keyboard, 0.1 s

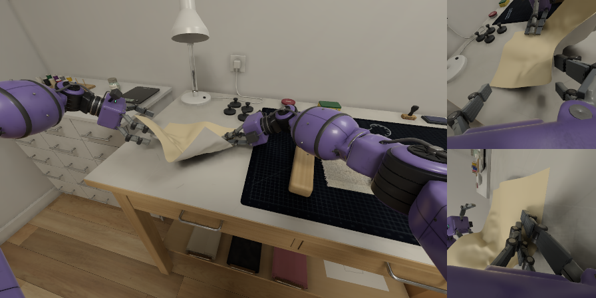R 8 416 580, -80 53 29, 50 85 -18, 1. L -262 354 581, 79 56 26, 24 10 -96, 128. Camera 429, 0 63 78, 100 0 0

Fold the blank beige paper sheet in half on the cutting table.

R> z3 L> x1
